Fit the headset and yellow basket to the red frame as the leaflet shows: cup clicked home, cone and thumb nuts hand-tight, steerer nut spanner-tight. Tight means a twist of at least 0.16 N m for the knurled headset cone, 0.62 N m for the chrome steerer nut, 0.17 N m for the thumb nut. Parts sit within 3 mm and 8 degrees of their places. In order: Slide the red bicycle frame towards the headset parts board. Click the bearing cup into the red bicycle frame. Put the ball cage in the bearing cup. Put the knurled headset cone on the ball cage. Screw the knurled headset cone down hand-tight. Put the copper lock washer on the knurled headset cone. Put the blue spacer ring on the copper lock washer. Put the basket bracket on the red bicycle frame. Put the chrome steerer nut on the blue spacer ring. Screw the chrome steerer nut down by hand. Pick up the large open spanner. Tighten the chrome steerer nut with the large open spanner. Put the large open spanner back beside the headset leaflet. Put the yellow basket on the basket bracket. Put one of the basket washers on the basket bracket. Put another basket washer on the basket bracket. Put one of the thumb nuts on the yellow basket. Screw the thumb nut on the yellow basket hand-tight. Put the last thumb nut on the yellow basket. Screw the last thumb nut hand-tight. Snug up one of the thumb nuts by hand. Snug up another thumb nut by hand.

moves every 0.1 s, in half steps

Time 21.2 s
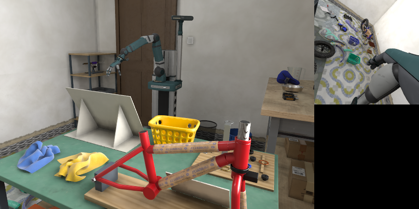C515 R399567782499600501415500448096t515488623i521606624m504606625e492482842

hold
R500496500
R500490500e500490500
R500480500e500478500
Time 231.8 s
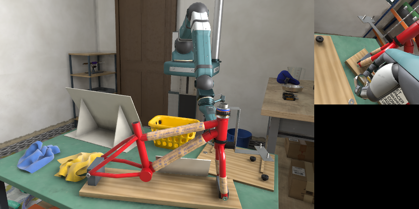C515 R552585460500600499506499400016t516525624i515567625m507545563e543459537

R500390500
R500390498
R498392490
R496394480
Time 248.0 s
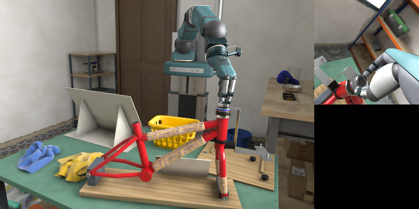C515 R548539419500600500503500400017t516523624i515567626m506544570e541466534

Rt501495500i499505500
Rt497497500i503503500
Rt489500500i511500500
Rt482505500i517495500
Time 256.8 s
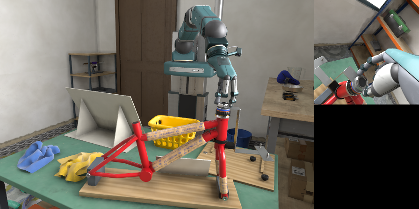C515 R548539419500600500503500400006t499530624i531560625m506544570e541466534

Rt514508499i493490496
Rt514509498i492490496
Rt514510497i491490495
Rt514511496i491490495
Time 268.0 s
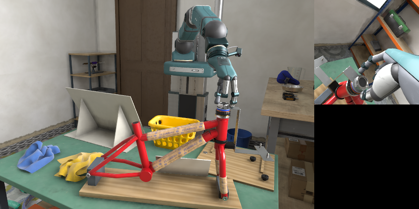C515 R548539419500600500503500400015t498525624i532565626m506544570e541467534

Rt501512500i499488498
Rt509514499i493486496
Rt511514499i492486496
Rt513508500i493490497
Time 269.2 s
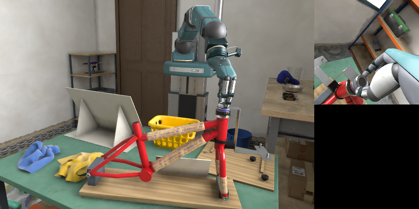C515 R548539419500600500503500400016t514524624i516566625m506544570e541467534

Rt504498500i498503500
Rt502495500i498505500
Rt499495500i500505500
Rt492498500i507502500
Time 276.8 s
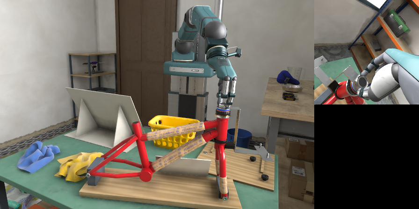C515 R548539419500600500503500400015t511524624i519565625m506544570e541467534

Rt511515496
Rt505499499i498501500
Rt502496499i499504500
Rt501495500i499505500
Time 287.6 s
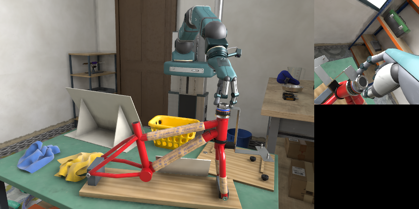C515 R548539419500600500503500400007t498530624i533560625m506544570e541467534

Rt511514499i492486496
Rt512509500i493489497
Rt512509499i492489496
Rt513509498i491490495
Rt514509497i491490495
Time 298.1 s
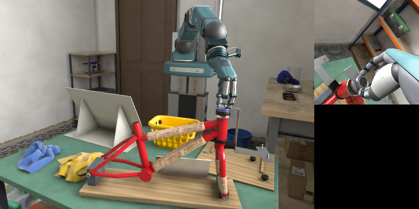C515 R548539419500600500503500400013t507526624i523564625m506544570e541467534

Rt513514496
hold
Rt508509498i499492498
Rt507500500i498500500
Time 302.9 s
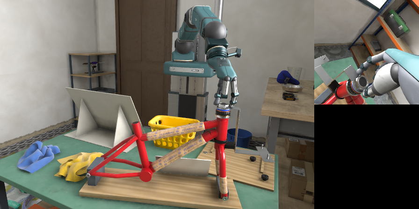C515 R548539419500600500503500400008t497530624i533561625m506545569e541467534

Rt513509500i492489496
Rt514509499i492490496
Rt515510498i492490495
Rt515510497i491490495m500500501
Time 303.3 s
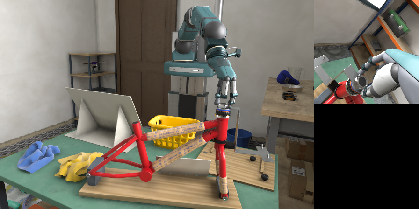C515 R548539419500600500503500400011t502528625i528562625m506545569e541467534

Rt514511497i491490496
Rt514512496i492489496
Ri494489496
Rt513514496
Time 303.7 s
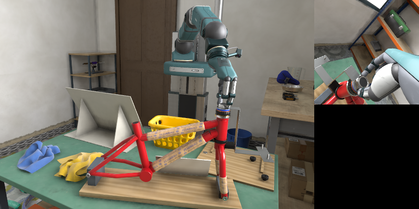C515 R548539419500600500503500400015t509525624i518565625m506545570e541467534

Rt507498500i496503500
Rt507495500i497506500
Rt505495500i498506500
Rt497497500i504504500
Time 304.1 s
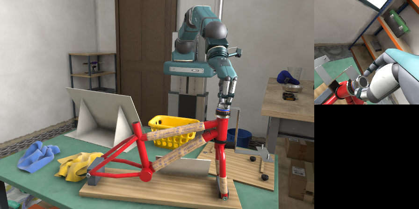C515 R548539419500600500503500400022t515520624i514570625m506545570e541467534

Rt487501500i512499500
Rt482507500i518494500
Rt483510500i515491500
Rt492511500i507490500
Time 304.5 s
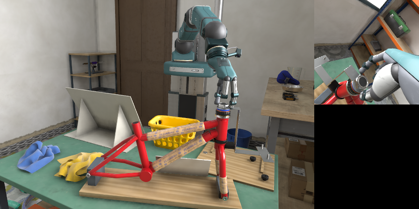C515 R548539419500600500503500400019t501522624i529568625m506545570e541467534

Rt503513500i498488498
Rt511515499i492486496
Rt513510500
R500500500t513509500
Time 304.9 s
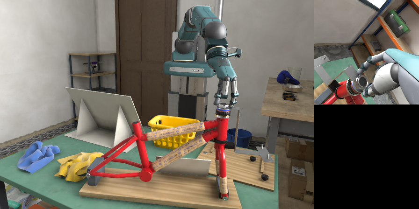C515 R548539419500600500503500400007t497531624i532561625m506545570e541467534

Rt514508499i492489496
Rt514509499i491490496
Rt515509498i490490496
Rt516510497i491490495
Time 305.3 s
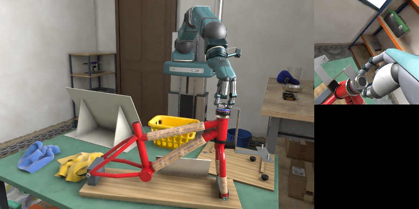C515 R548540419500600500503500400010t499529624i526563625m506545570e541467534

Rt518510497i493490496
Rt516512497i494489496
Rt513513497
Rt508498500i496503500
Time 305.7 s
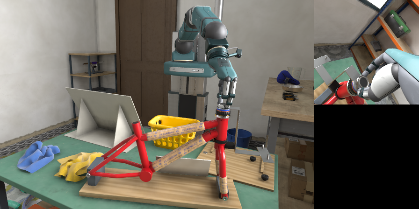C515 R548540419500600500503500400015t509525624i517565625m506545570e541467534

Rt507496500i497505500
Rt506495500i498507500
Rt499497500i501504500
Rt490499500i509501500
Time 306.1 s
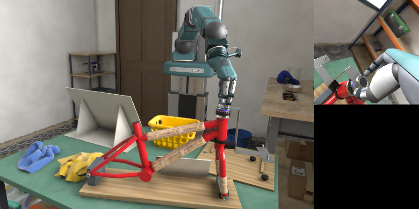C515 R548539419500600500503500400023t516520624i515572625m506545570e541467534

Rt482505500i516495500
Rt481509500i517491500
Rt488510500i510491500
Rt499512500i501489499
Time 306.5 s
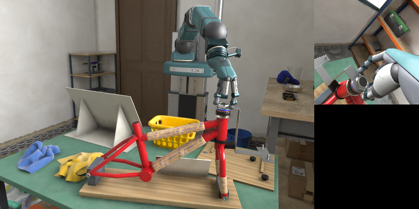C515 R548539419500600500503500400014t495525625i533564625m506545570e541467534

Rt509514499i494487497
Rt512515499i492486496
Rt514509500i493489497
Rt514508500i493489496
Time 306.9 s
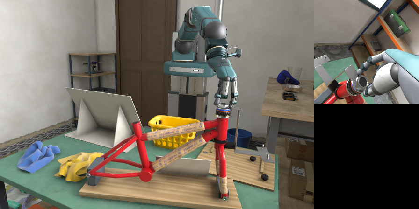C515 R548539419500600500503500400006t496532624i532561625m506545570e541467534

Rt515507500i492490496
Rt516508498i491490495
Rt518508498i490490495
Rt518508498i491490496
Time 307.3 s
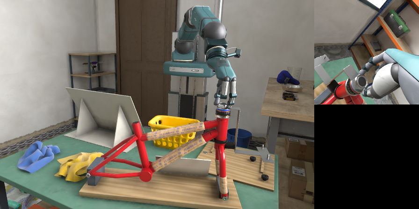C515 R547540419500600500503500400008t499531623i525563625m506545570e541467534

Rt518509498i492489496
Rt519509498
Ri497489497
Rt516493502i497505501
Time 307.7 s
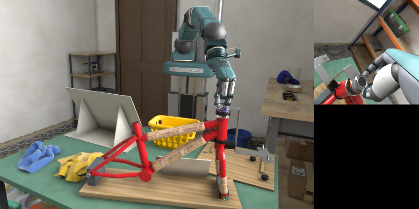C515 R547540419500600500503500400011t501529622i516564625m506545570e541467534

Rt516490502i498508501
Rt514491502i499507500
Rt499497500i506503499
Rt486502500i514498500
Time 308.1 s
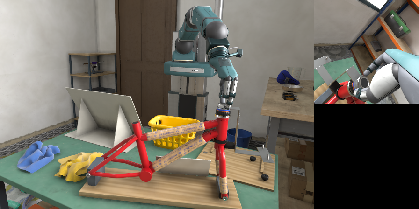C515 R549539419500600500503500400023t515520624i516572625m506545570e541467534

R494500499t481507500i518493500
R496500501t484510500i513491500
Rt494511500i505490499
Rt505513500i496488498
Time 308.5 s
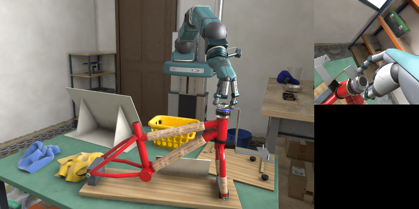C515 R548540419500600500503500400011t495528624i533563625m506545570e541467534

R500500500t511515499i492486496
Rt513508500i492488497
R502500502
Rt514507499i492490496
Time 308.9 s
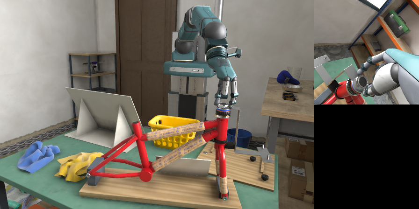C515 R548539419500600500503500400006t497532624i531561625m506545570e541467534

Rt515507499i491490496
Rt517507498i491491495
Rt519508498i491490495
Rt520509498i492489495
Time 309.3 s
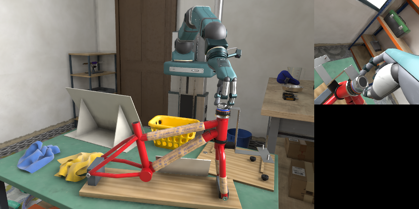C515 R548540419500600500503500400008t499531622i523563625m506545570e541467534

Rt519509498i493489496
Rt518509499i496489497
R505496503t515507499i499490497
Rt515500501i499497499
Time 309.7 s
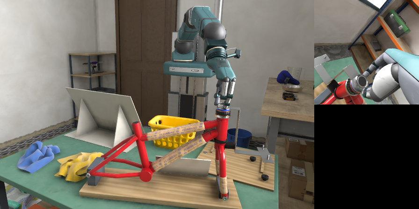C515 R547540419500600500503500400010t501530622i516565625m506545570e541467534

Rt516491502i499505500
Rt516490503i499508501
R501496504t514493502
R494500499t502497500
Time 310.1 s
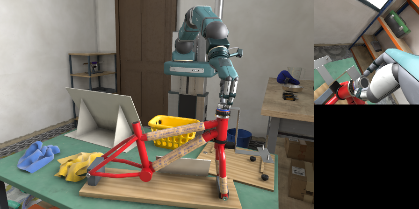C515 R549539419500600500503500400023t516520624i515572625m506545570e541467534

Ri500501500
R496500501
Rt500501500
Ri500501500m500499503
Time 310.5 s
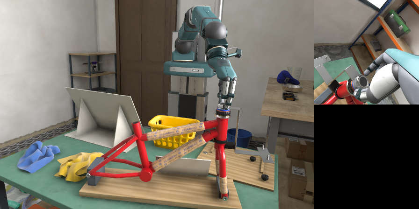C515 R548539419500600500503500400024t515519624i515572625m506545570e541467534

Rm500499504
Rt500498500i500503500
hold
R502500500
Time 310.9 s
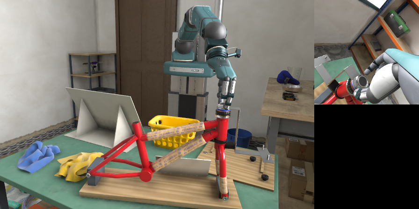C515 R548539419500600500503500400026t515518624i515575625m506544574e541467534

R502502500
hold
R500502500
hold
hold
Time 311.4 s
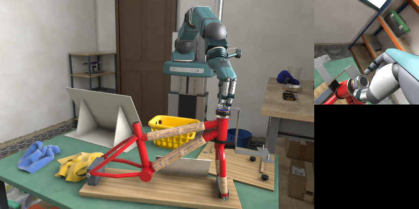C515 R548540419500600500503500400027t515518624i515576625m506544574e541467534

R500502500
hold
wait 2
R498502500
hold
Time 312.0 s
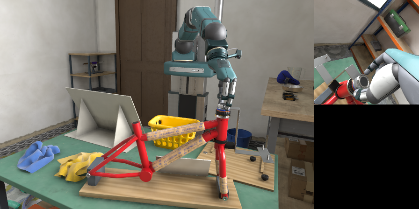C515 R548540419500600500503500400027t515518624i515576625m506544574e541467534

R500502500
hold
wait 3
R498498500
R500496500
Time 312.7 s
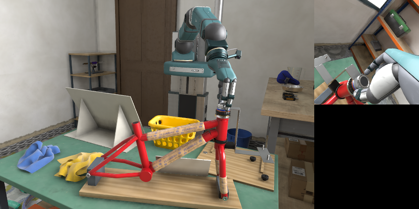C515 R548540419500600500503500400027t515518624i515576625m506544574e541467534

R500494500
hold
R498496502
hold
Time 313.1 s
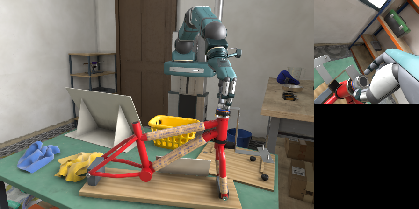C515 R548540419500600500503500400027t515518624i515576625m506544574e541467534

R500498500
hold
hold
Rt500505500i500495500
hold
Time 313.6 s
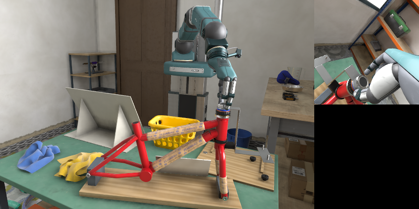C515 R548540419500600500503500400026t515518624i515575625m506544574e541467534

Ri500495500
Rt500504500i500494500
Ri500495500
Rt500498500i500494500
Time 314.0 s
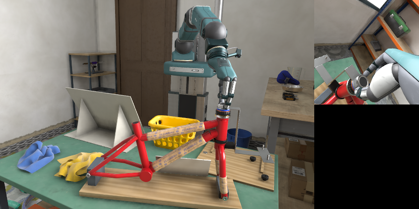C515 R548540419500600500503500400018t515523624i515568626m506544574e541467534

Rt500499500i500499500
Rt500505499i501494498m500500499
Rt501511498i502490497m500500497
Rt501514497i502487496
Rm500500497
Rm500500497
Rm500500497
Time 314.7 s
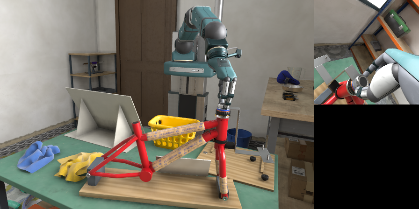C515 R548540419500600500503500400016t515524624i516566625m507544570e541467534

Rm500500497
Rm500500497
hold
Rm500500497
hold
Rm500500497
